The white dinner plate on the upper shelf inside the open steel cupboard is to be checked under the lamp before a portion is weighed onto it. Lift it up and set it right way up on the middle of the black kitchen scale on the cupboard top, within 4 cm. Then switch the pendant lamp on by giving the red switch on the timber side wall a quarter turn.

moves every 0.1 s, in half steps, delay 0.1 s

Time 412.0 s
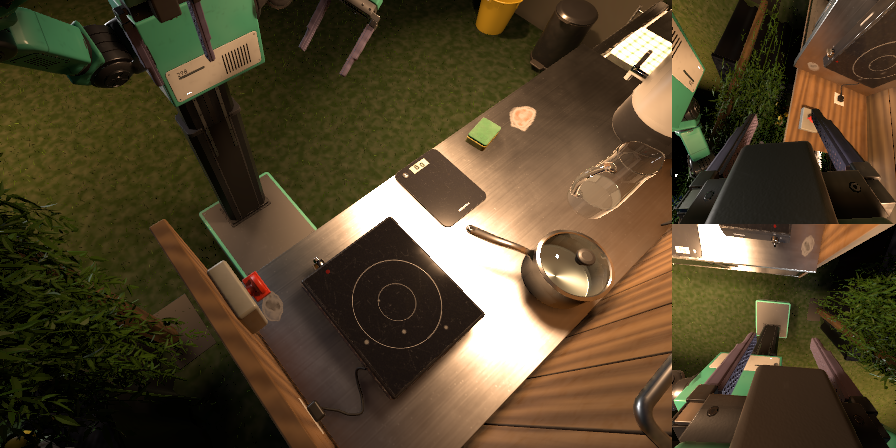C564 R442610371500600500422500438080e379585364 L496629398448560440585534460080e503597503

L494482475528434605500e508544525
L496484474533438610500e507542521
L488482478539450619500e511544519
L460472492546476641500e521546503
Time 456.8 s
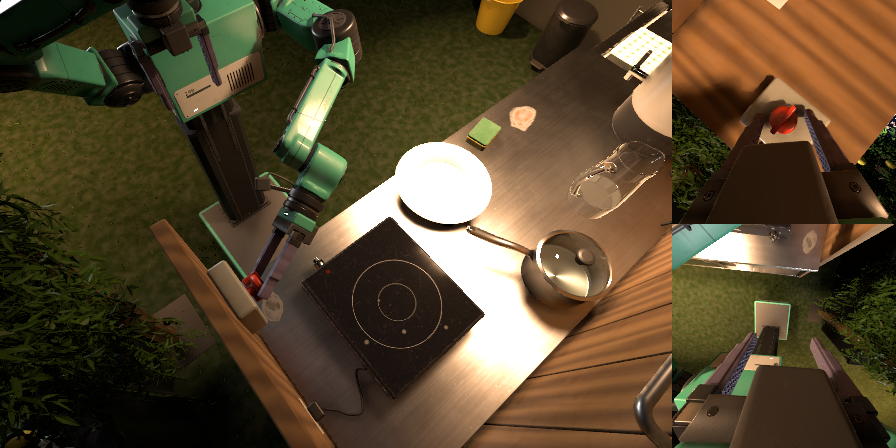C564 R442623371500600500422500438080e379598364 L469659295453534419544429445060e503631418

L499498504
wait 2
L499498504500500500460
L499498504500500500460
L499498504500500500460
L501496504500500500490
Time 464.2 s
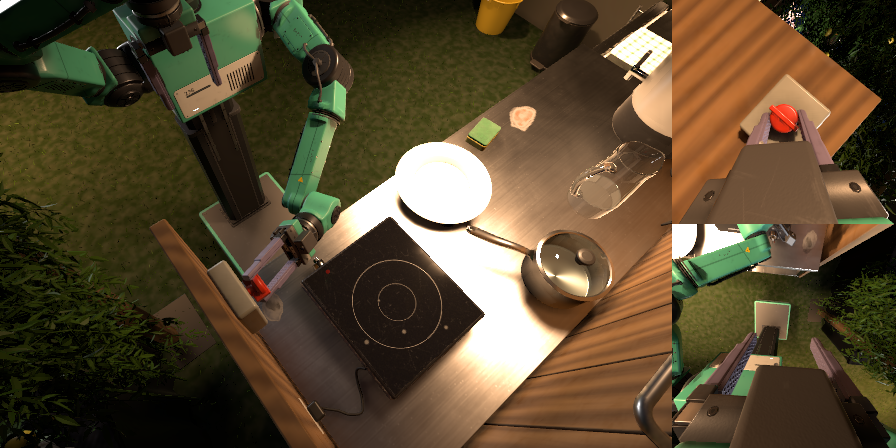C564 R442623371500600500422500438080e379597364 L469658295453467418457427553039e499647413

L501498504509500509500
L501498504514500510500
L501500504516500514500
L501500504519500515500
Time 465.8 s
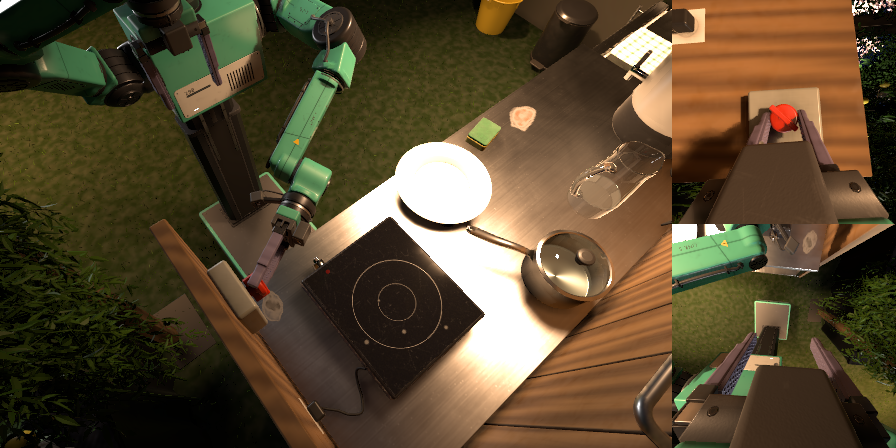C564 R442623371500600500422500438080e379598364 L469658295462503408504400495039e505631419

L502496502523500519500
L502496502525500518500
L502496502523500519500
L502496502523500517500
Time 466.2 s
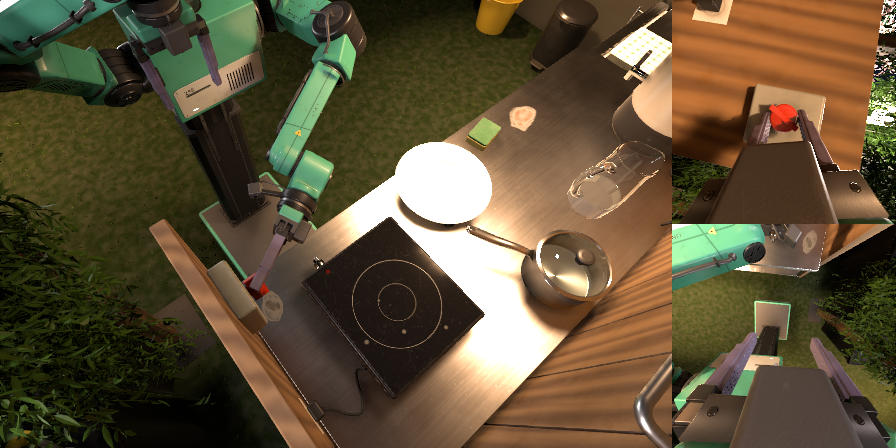C564 R442623371500600500422500438080e379598364 L469658295461515409519405476039e504629420

L502496502523500519500
L502496502523500519500
L502496502523500517500
L504496501523500517500
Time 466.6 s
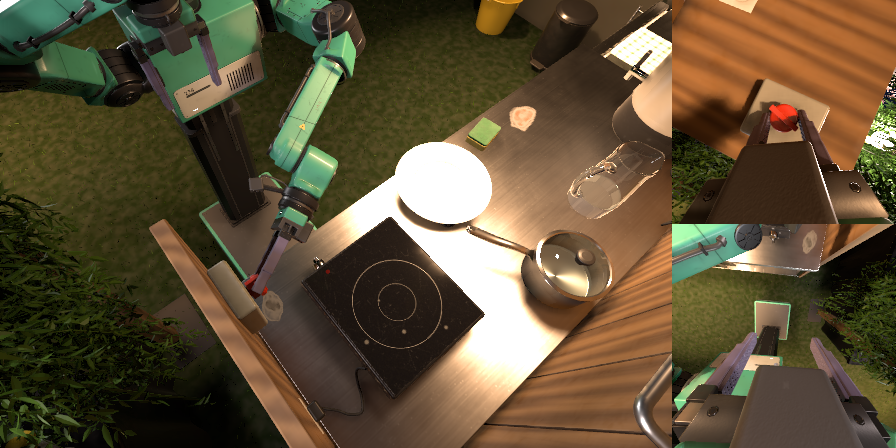C564 R442623371500600500422500438080e379598364 L469659295457525413533415459039e504628420

L504496501521500515500
L504496501518500513500
L504496501516500512500
L504496501511500508500
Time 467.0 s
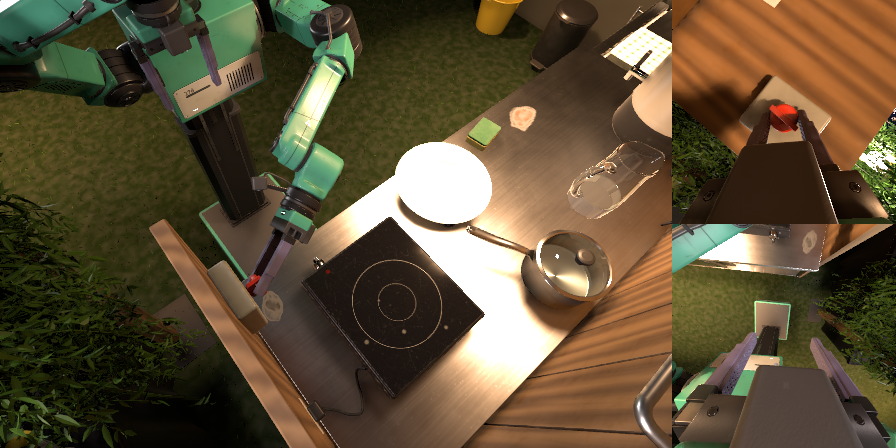C564 R442623371500600500422500438080e379598364 L469659295454533418543428446039e503629419

L504496501509500507500
hold
L504496501505500503500
hold
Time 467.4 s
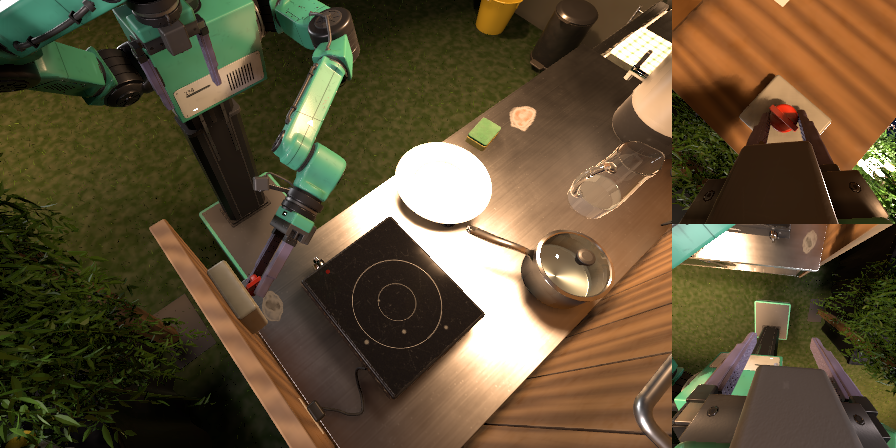C564 R442623371500600500422500438080e379598364 L469659295452535419545432443039e502630418

L501498504500500500500
hold
hold
hold
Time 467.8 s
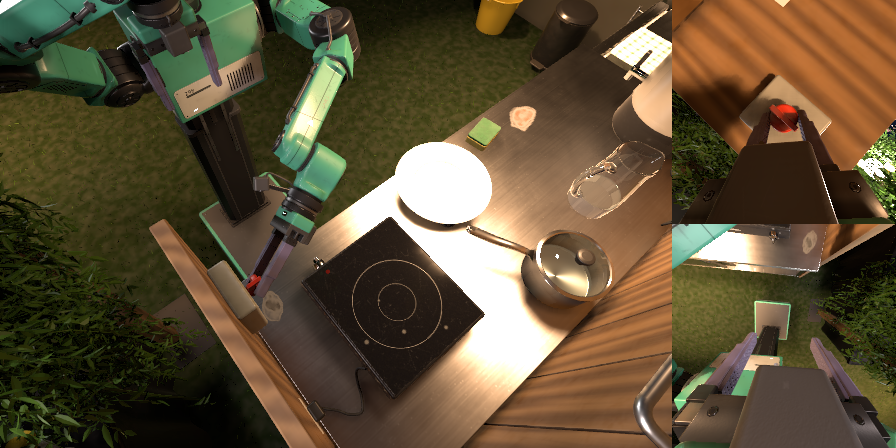C564 R442623371500600500422500438080e379598364 L469659295452535420546432443039e502630418

hold
L500498502500500500540
L500498502500500500540
L500498502500500500540
L501500504500500500532
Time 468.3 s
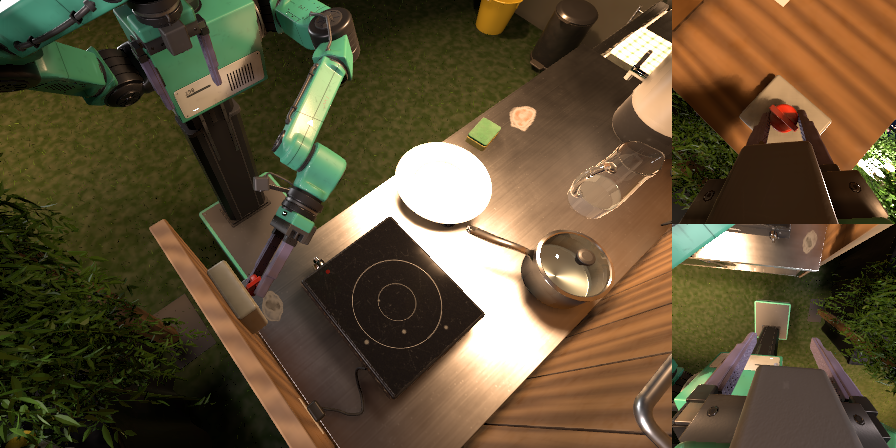C564 R442623371500600500422500438080e379598364 L469659295452535420546432443048e502630418

hold
hold
L501496506
L507494519
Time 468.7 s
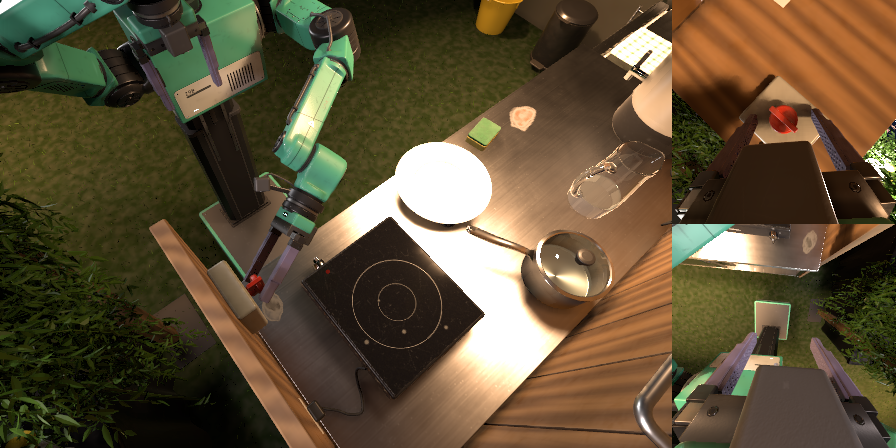C564 R442623371500600500422500438080e379598364 L469659295452535420546432443080e502630418

L517492532
L523488543
L526486551e539490541
L529486554
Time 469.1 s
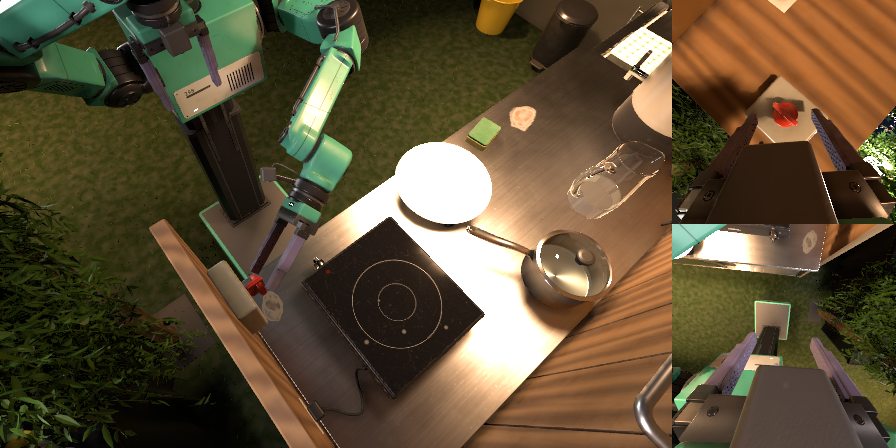C564 R442623371500600500422500438080e379598364 L472658301452535419546432443080e507627423

L531486558
L533486558
L533488556
L529488554
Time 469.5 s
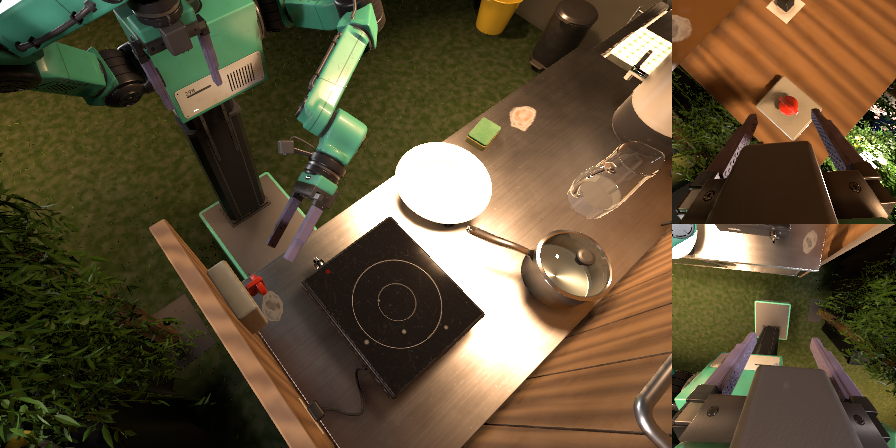C564 R442623371500600500422500438080e379598364 L479655313453535419546432443080e515624435

L526486551
L523488545
L518490536
L509492521
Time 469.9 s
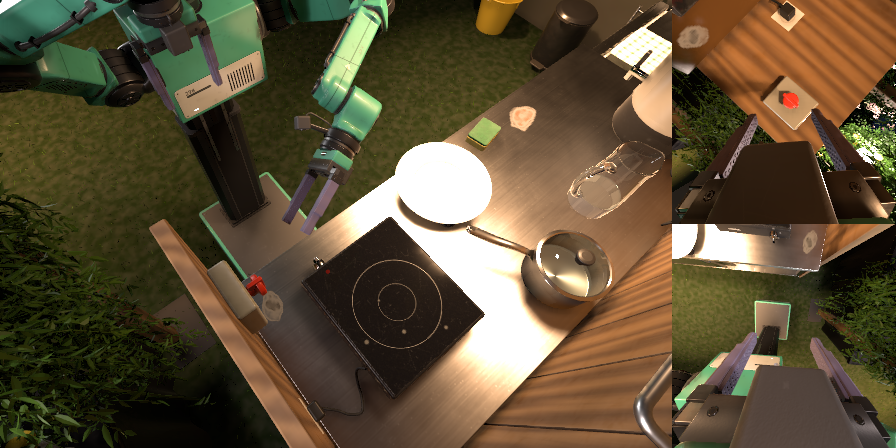C564 R442623371500600500422500438080e379598364 L485653324453535419546432443080e521623446

hold
hold
hold
hold
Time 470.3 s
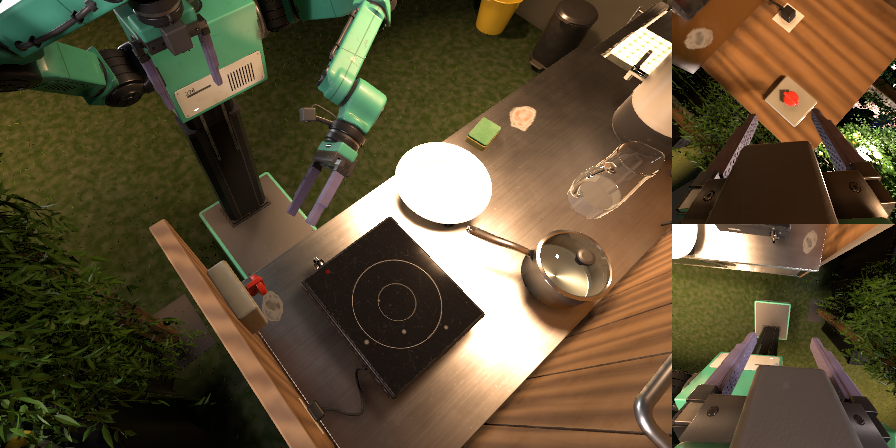C564 R442623371500600500422500438080e379598364 L487652326452535420546432443080e522624448

hold
hold
L496498503
hold
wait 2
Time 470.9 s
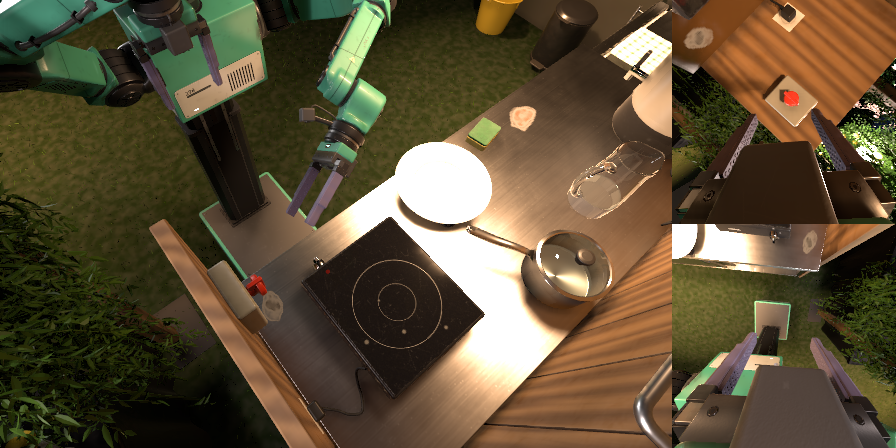C564 R442623371500600500422500438080e379598364 L487652326452535420546432443080e522624448

hold
hold
hold
hold
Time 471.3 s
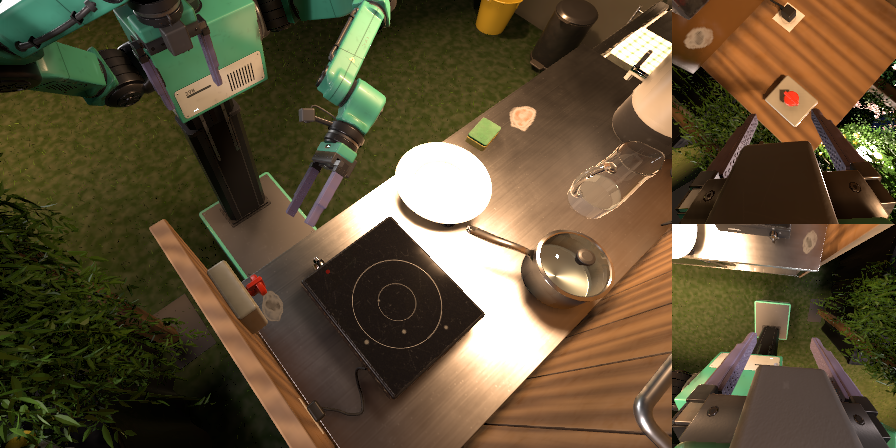C564 R442623371500600500422500438080e379598364 L487652326452535420546432443080e522624448

hold
hold
hold
hold
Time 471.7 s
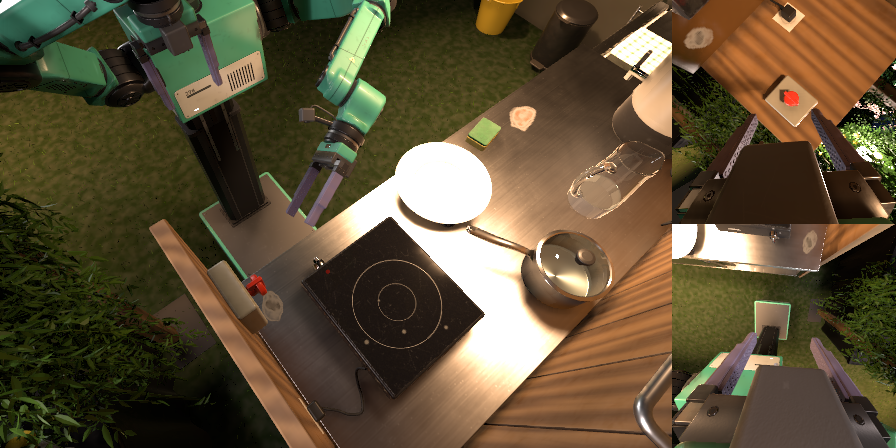C564 R442623371500600500422500438080e379598364 L487652326452535420546432443080e522624448

done
